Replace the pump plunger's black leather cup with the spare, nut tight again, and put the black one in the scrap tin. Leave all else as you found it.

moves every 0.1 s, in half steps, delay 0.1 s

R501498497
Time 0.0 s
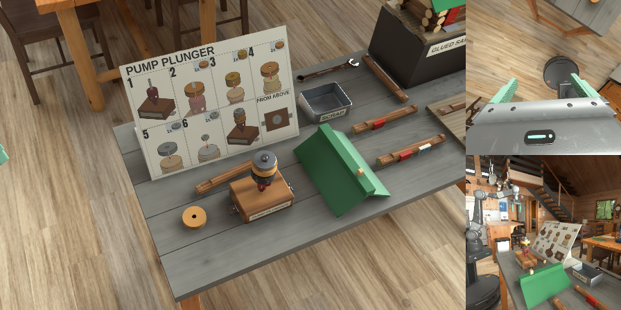C553 R393650368500600500582500442110e382608277

B500499501
B501496503
B503491506
B505486509
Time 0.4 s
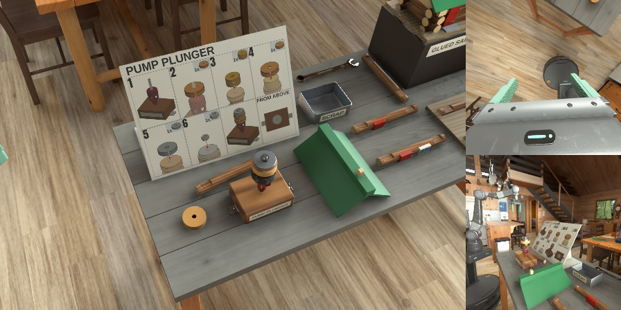C553 R393650367500600500582500443110e383608277

R504500498 B506481513
B507477516
B509473519
B510469521
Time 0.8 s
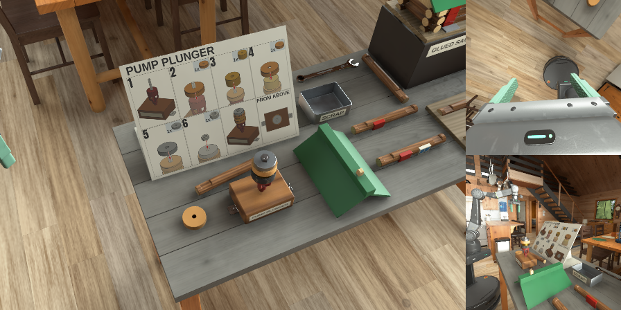C553 R397650365500600500584500446110e389608275

B512465524
B513461527
B515458530
B516454533
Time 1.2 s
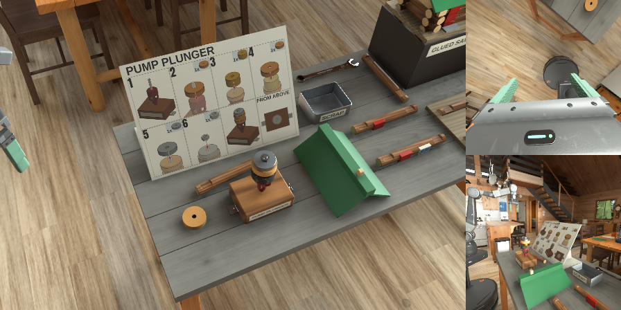C553 R403650362500600500588500453110e402608272

B517450535
B518447537
B519445539
B521442541
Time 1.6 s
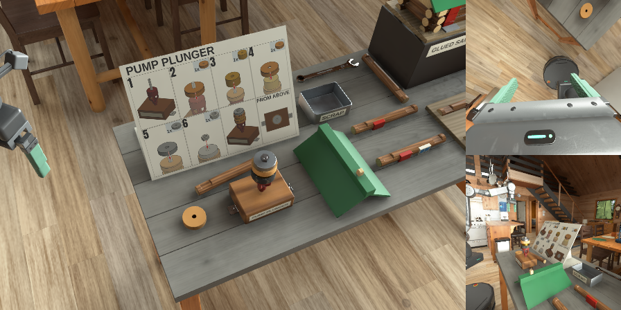C553 R412650358500600500593500462110e420608268

B522439543
B522437545
B523435546
B524433547
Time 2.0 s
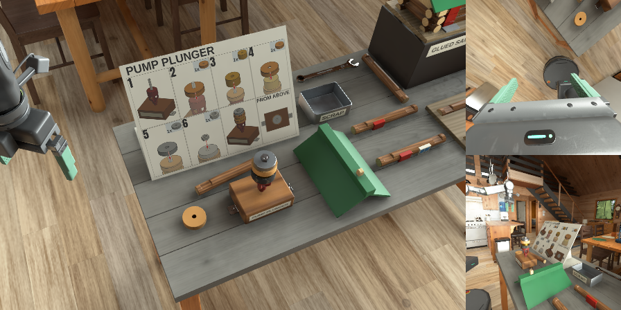C553 R423650355500600500597500475110e442608267

B524431548
B525430549
B525430549
B526429550
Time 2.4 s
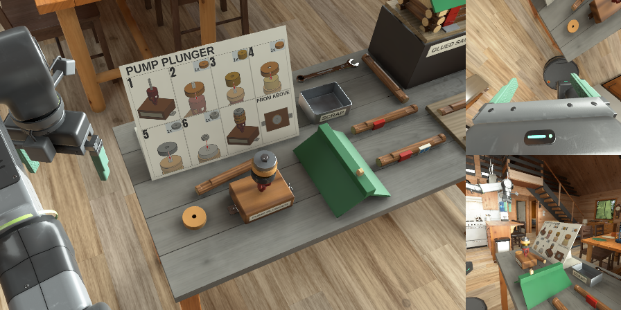C553 R437650353500600500599500489110e468608269

B526429550
B526429550
B525429550
B525429550
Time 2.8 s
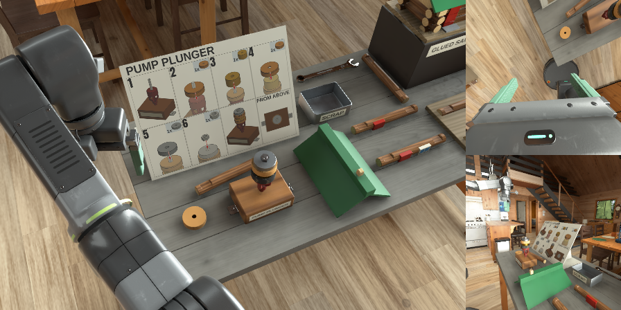C553 R451650354500600500600500504110e494608275

B525430550
B525431549
B524433547
B524434546
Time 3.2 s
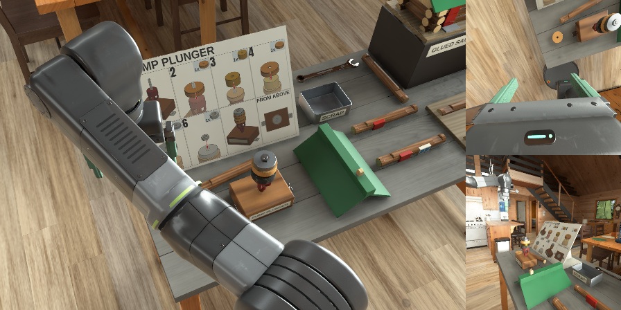C553 R464650356500600500598500519110e519608284

B523436545
B522438544
B521441542
B520443540
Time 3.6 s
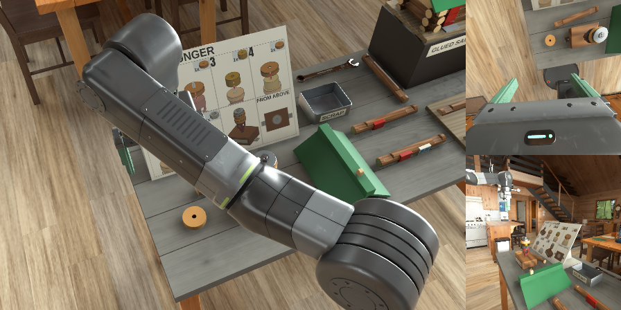C553 R476650360500600500595500532110e540608296

B519446538
B517449536
B516453533
B515456531
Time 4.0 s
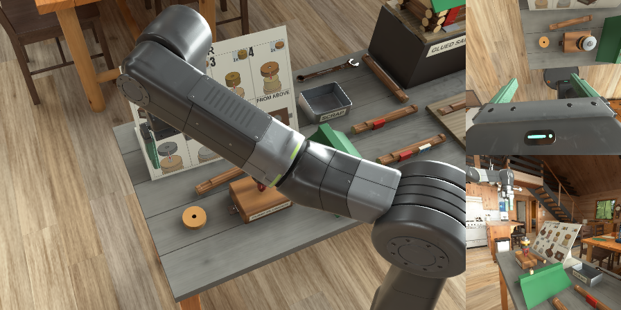C553 R485650364500600500591500542110e556608308

B514459528
B512463526
B511467523
B510472520
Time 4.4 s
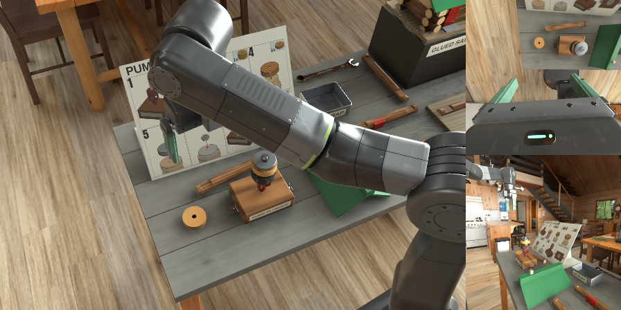C553 R492650368500600500587500550110e568608319

B508476517
B506480514
B505484511
B504489508
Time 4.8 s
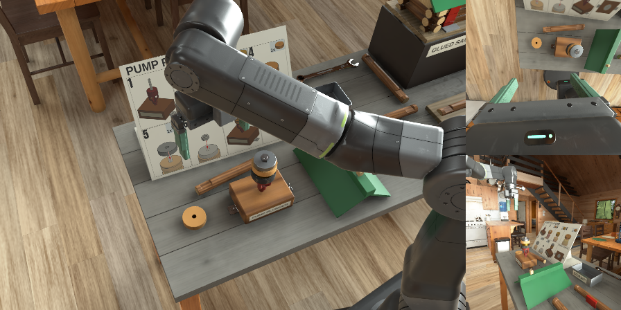C553 R495650370500600500584500554110e574608326

B502494504
hold
hold
hold
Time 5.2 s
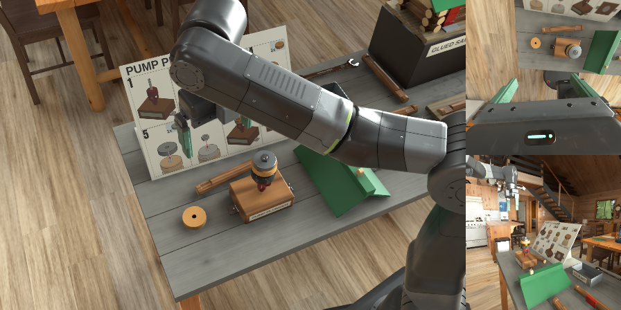C553 R496650371500600500584500555110e576608328

hold
R507504505500504500500
R514512511500508500500
R524522519500516500500
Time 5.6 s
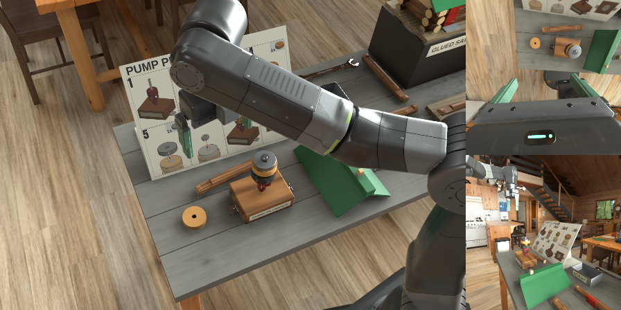C553 R497651372500600500585500553110e576608328

R533534528500522500500
R543546539500530500500
R551556546500536500500
R553564549500538500500
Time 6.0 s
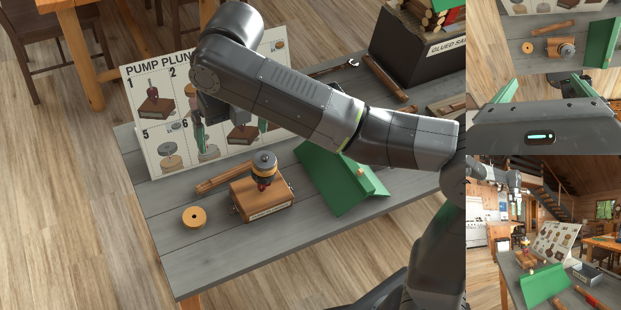C553 R504659379500600500593500536110e580607328

R553568549501538502500
R552574548503538501500
R550576544502534499500
R537574533500526500500
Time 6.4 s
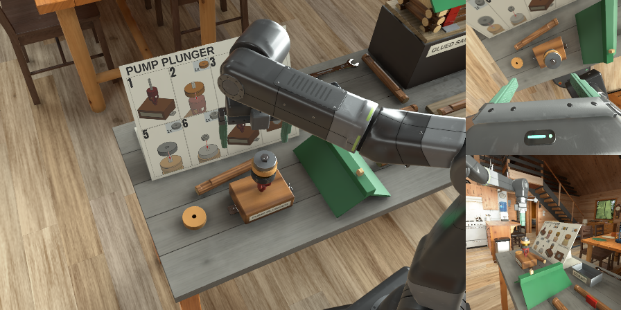C553 R515675389500600500600500509110e584606329

R524566521500518500500
R514546509
R505528502
R502512499
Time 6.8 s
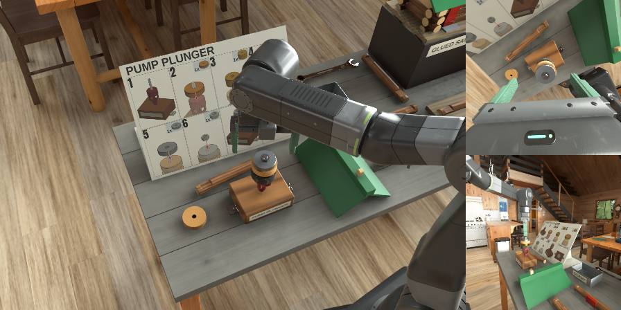C553 R519688393500600500600500498110e584607331

R500504500
hold
R502500499
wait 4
R502498499
hold
hold
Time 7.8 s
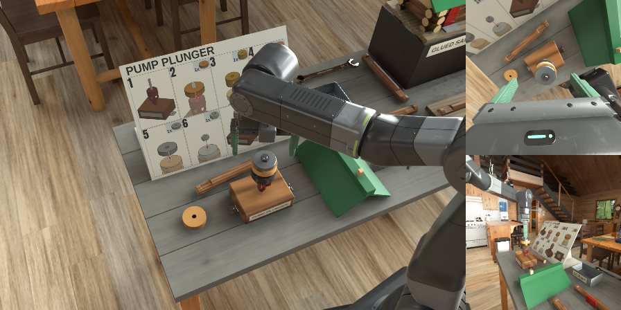C553 R519689393500600500600500498110e584607331

hold
R502500499500496500460
R504500498500488500460
R504500498500478500460
R505502497500470500500
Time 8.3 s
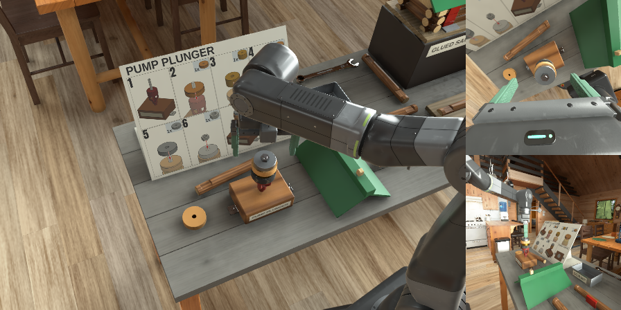C553 R520689393500600500600500504110e584607331

R505504497500464500460
R505504497500462500460
R504504498500466500460
R504508498500472500460
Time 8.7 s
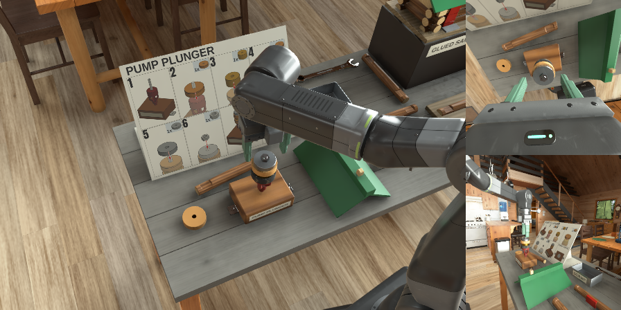C553 R520690393500600500595500530070e584606331

R504514498500482500463
R504518498
R502512499
hold
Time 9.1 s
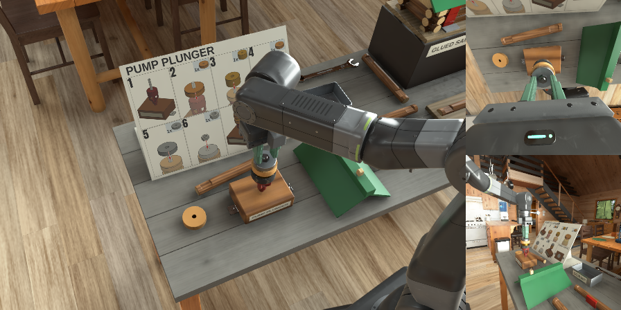C553 R521693392500600500591500541027e584607331

hold
R502498499500500500473
hold
hold
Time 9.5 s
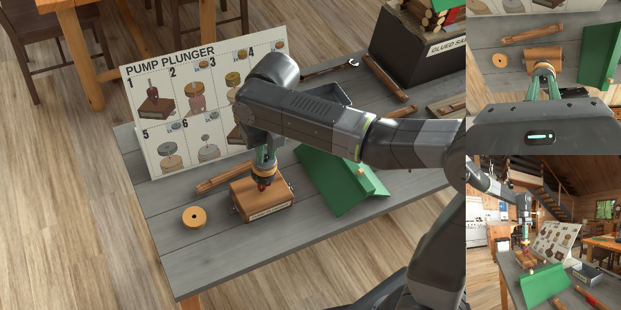C553 R521693392500600500591500540016e584607331

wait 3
R502498499500458500500
R502498499500418500500
R502498499500400500500
R502498499500400500500
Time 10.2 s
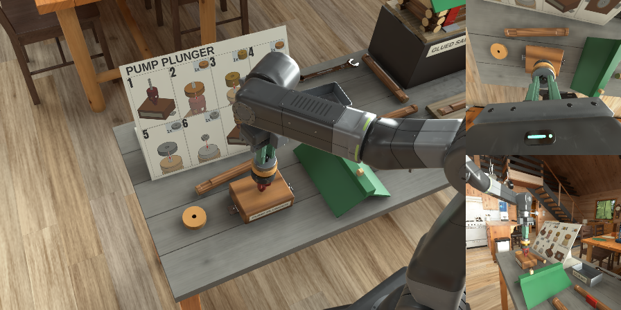C553 R521693392500600500576500565016e584607331

R502498499500400500500
R502498499500400500500
R502498499500400500500
R502498499500400500500
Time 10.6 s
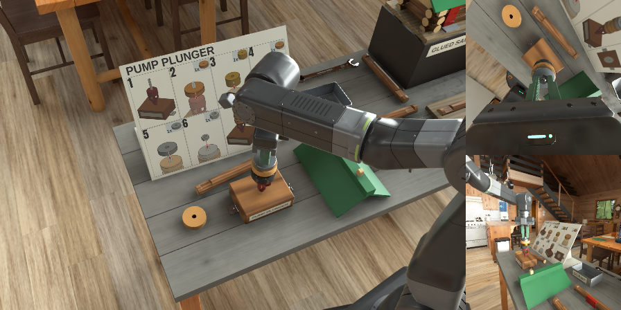C553 R521693392500600500511500599016e584607331

R502498499500400500500
R501498497500400500500
R501498497500400500500
R501498497500400500500
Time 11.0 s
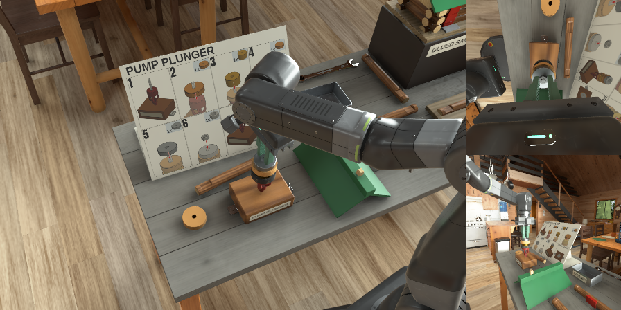C553 R521693393500600500441500580016e584607331

R501498497500400500500
R503498496498400501500
R503498496500400500500
R503498496500400500500
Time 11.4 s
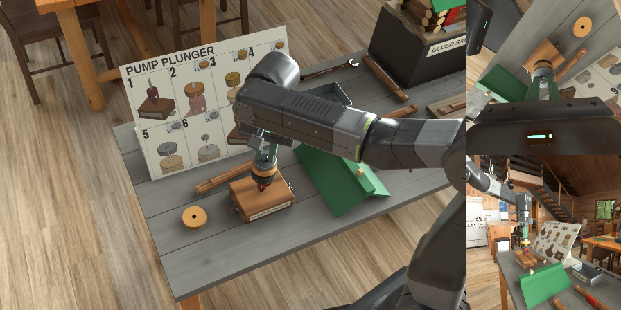C553 R521693393500600500402500519016e584607331

R503498496499400498500
R503498496499406498515
R503498496500442500511
R503500496500480500500
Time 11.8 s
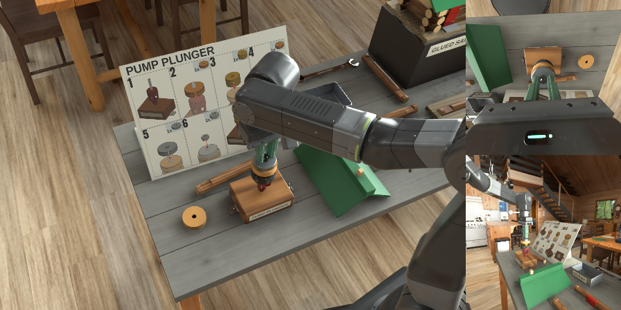C553 R520693393500600500414500448016e584607331

hold
R504498498
hold
hold
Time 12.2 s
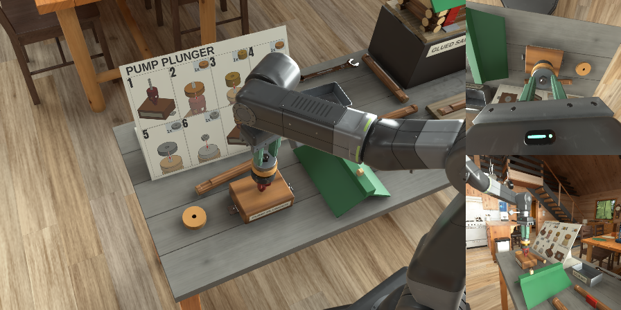C553 R521693392500600500419500441031e584607331

hold
hold
hold
R502500499500544500500
R502500499500588500500
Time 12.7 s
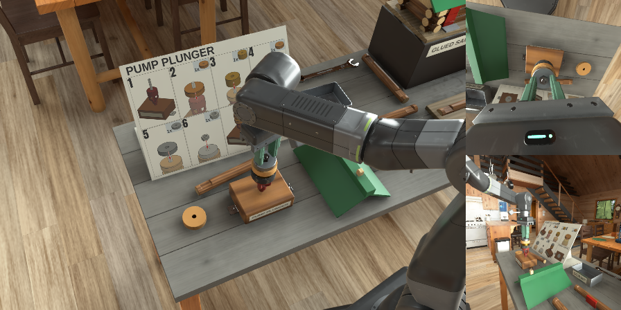C553 R521693392500600500419500441027e584607331

R500500500500606500500
R500498500500608500500
R502498499500608500500
R502500499500608500500
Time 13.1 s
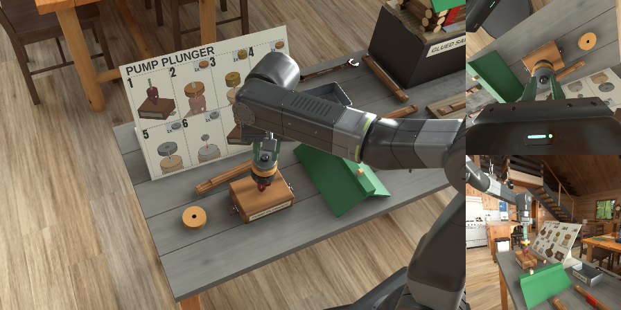C553 R521693392500600500400500509027e584607331

R502500499500608500500
R502500499500608500500
R502498499500608500500
R502498499500608500500
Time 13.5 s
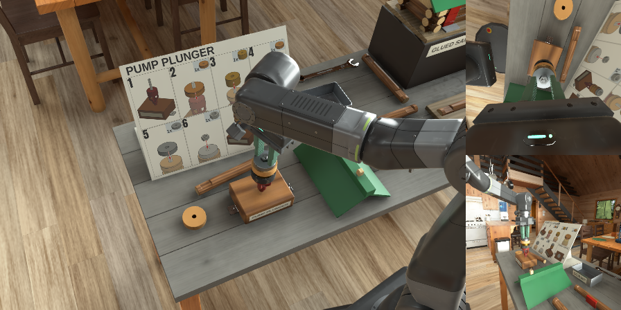C553 R521693392500600500437500578027e584607331

R500498500500608500500
R500500500500608500500
R502500499500608500500
R502500499500608500500
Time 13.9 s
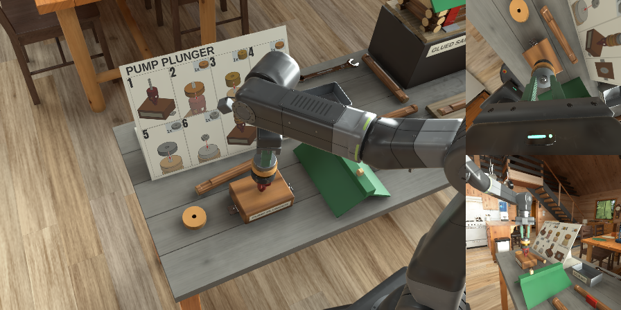C553 R521693392500600500513500599027e584607331

R502498499500608500500
R502498499500608500500
R502498499500608500500
R502500499500608500500
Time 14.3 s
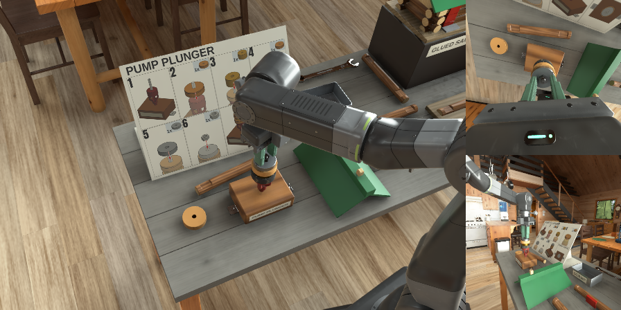C553 R521693392500600500581500559027e584607331

R500500500500608500500
R500500500500608500500
R502498499500608500500
R502498499500608500500
